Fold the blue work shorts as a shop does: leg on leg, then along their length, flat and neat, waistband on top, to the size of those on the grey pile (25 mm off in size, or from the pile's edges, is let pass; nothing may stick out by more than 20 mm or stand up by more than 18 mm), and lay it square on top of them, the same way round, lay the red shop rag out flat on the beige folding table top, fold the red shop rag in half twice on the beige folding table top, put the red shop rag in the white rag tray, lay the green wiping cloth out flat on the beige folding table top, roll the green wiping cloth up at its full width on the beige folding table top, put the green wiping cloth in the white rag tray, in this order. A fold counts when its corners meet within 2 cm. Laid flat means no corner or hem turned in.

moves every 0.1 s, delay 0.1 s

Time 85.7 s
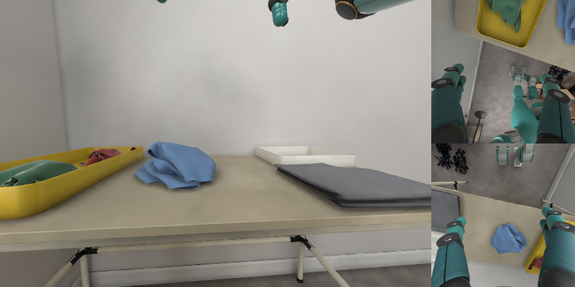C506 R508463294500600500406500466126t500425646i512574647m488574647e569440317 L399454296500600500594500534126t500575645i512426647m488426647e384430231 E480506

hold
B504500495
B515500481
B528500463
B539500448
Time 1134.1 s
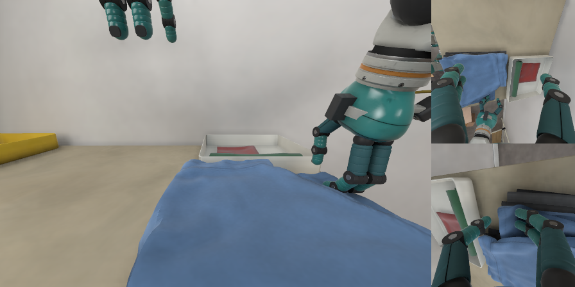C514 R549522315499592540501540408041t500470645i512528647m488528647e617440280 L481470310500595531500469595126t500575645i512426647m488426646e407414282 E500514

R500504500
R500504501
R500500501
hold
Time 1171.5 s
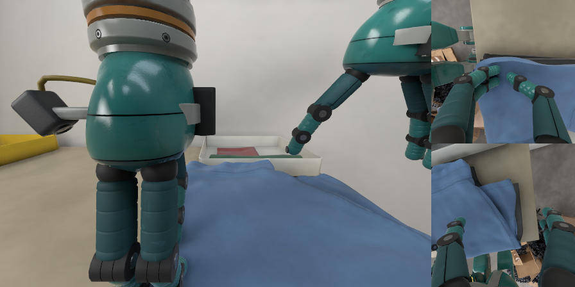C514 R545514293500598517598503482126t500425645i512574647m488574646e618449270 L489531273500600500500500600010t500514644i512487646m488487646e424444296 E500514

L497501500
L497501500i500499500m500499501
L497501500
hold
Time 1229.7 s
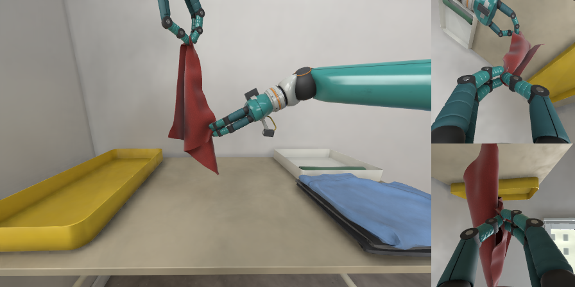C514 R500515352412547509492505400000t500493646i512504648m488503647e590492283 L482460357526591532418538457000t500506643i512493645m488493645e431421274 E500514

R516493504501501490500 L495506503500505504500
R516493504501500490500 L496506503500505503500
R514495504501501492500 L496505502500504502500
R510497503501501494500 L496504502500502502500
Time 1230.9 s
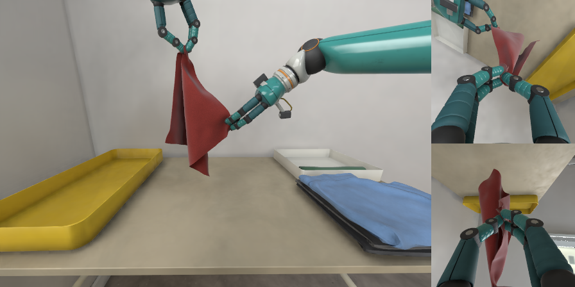C514 R510511355425565512492510401000t500493646i512504647m488503647e592482284 L478464359522593529412532465000t500506643i512493645m488493645e431424277 E500514

hold
hold
hold
hold
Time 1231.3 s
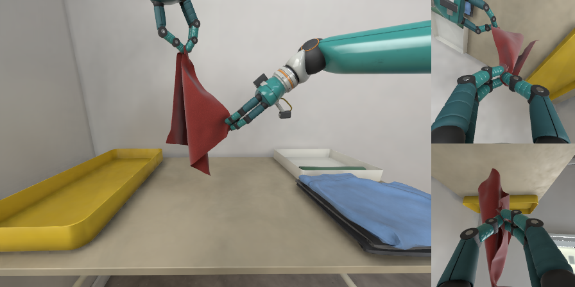C514 R510511355425564512492510401000t500493646i512504647m488503647e592482284 L478464359522593529412532465000t500506643i512493645m488493645e431424277 E500514

hold
hold
hold
hold
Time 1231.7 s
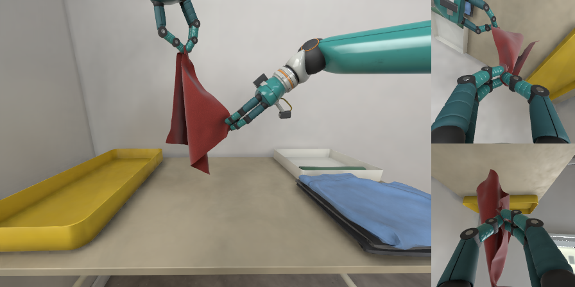C514 R510511355425564512492510401000t500493646i512504647m488503647e592482284 L478464359522593529412532465000t500506643i512493645m488493645e431424277 E500514

hold
hold
hold
hold
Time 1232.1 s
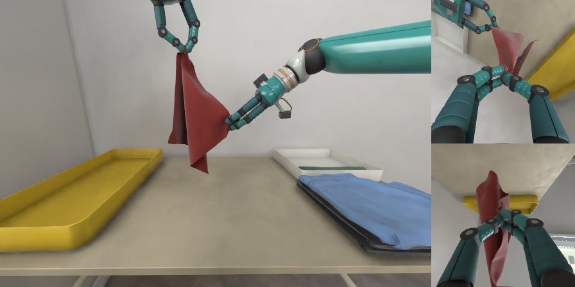C514 R510511355425564512492510401000t500493646i512504647m488503647e592482284 L478464359522593529412532465000t500506643i512493645m488493645e431424277 E500514

hold
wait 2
R504497500500500498500 L498502501500501501500
R509495501500500496500 L497504502500503502500
R512492502501501493500 L496506503500504502500
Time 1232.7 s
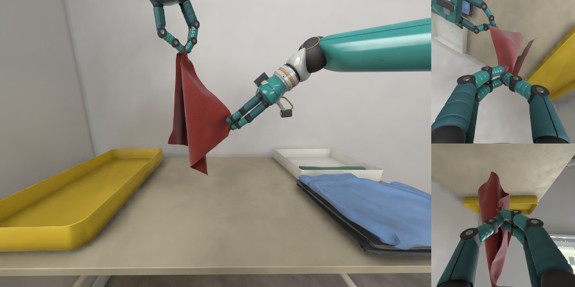C514 R511511355426566512492510401000t500493646i512504647m488503647e592481284 L478465359522593529411531466000t500506643i512493645m488493645e431424277 E500514

R514490504502501491500e502480501 L495508503500504503500
R514488505502501490500 L495509502500504503500
R514488504501501490500 L495510502500505503500
R513488504501500490500 L494510503500505503500
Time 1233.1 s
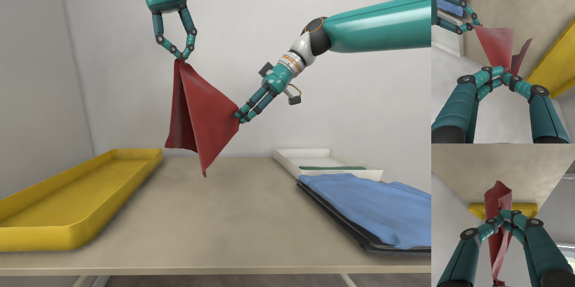C514 R517506357436575515492513401000t500493646i512504647m488503647e593474284 L476468360520594528408527472000t500506643i512493645m488493645e431426278 E500514

R512486505501500490500 L494510503500505503500
R510485505502501489500 L495511503500505504500
R509485505502501489500 L494512503500505504500e503503502
R508484505501501489500 L494513504500505504500
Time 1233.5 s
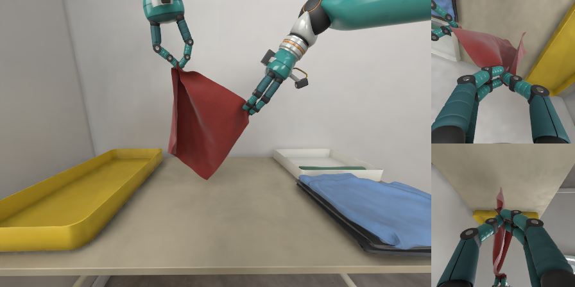C514 R523500359448584518494517402000t500493646i512504647m488503647e591466285 L473473362517595526405522479000t500506643i512493645m488493645e431428279 E500514

R507484505502501489500 L493513504500506504500
R504487505502501488500 L493517503500506504500
R502487506502501488500 L493514503500505503500
R499488505502501489500 L493513503500505503500
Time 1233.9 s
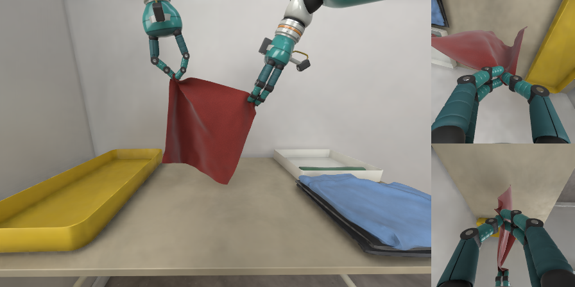C514 R526494362464591521496521402000t500493646i512503647m488503647e585459286 L470480363513596525402517488000t500506643i512493645m488493645e432431281 E500514

R499491504501501489500 L493515503500505504500
R499492505501501489500 L493515503500505504500
R499493505502501489500 L493515503500505504500
R499495504502500491500 L494513502500504503500
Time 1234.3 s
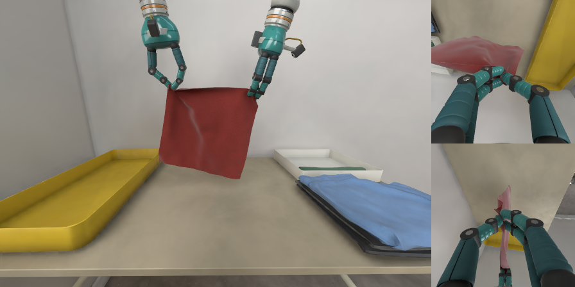C514 R526490364479595523498523403000t500493646i512503647m488503647e576453288 L467487364510597523401511496000t500506643i512493645m488493645e431434282 E500514

R500496503501500493500 L495509501500503502500
L497505500500502501500
L499502500
R501500500
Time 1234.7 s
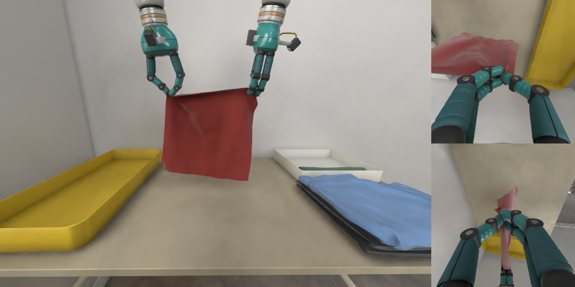C514 R526489365487596524500525403000t500493646i512503647m488503647e571451288 L465490365509597523400509500000t500506643i512492645m488493645e430436283 E500514

hold
hold
hold
hold
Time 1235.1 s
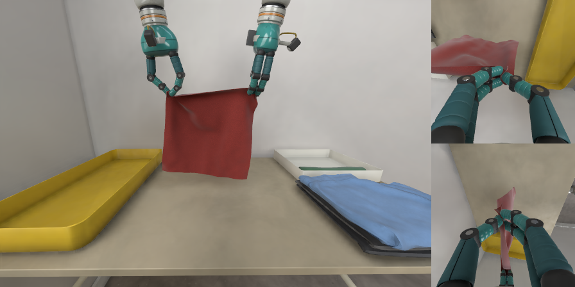C514 R526489365487596525500525403000t500493646i512503647m488503647e571451288 L465490365509597523400509500000t500506643i512492645m488493645e430436283 E500514

hold
hold
hold
hold
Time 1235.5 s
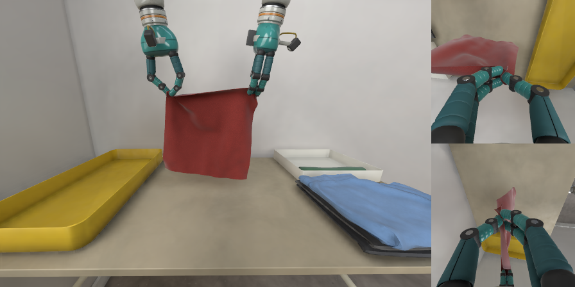C514 R526489365487596525500525403000t500493646i512503647m488503647e571451288 L465490365509597523400509500000t500506643i512492645m488493645e430436283 E500514

hold
hold
hold
hold
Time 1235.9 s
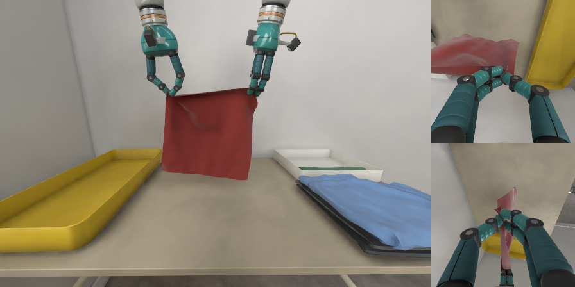C514 R526489365487596525500525403000t500493646i512503647m488503647e571451288 L465490365509597523400509500000t500506643i512492645m488493645e430436283 E500514

hold
hold
hold
hold
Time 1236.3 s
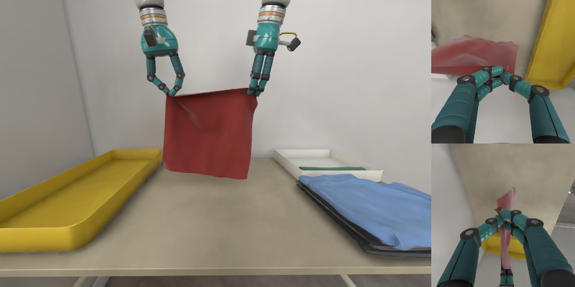C514 R526489365487596525500525403000t500493646i512503647m488503647e571451288 L465490365509597523400509500000t500506643i512492645m488493645e430436283 E500514

hold
hold
hold
hold
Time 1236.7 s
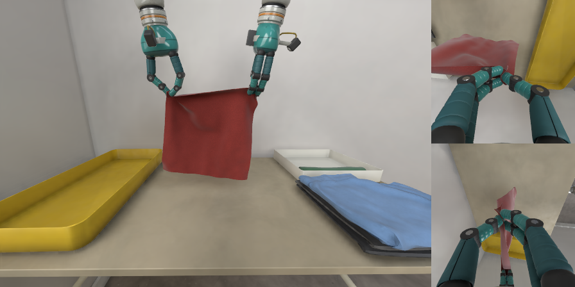C514 R526489365487596525500525403000t500493646i512503647m488503647e571451288 L466490365509597523400509500000t500506643i512492645m488493645e430436283 E500514

hold
hold
hold
hold
hold
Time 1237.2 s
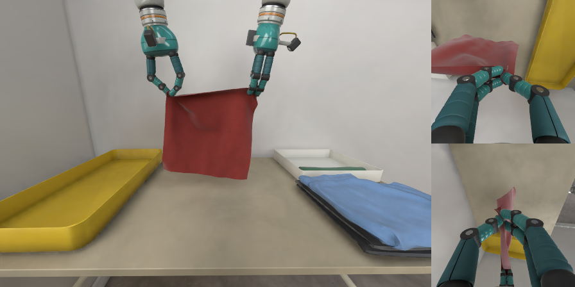C514 R526489365487596525500525403000t500493646i512503647m488503647e571451288 L466490365509597523400509500000t500506643i512492645m488493645e430436283 E500514

R501500505502500500500 L501501505502500500500
R501500511504501500500 L502503511504500501500e507501502
R501502516505501501500 L503506516506500501500
R501502519507500501500 L503507519507499500500
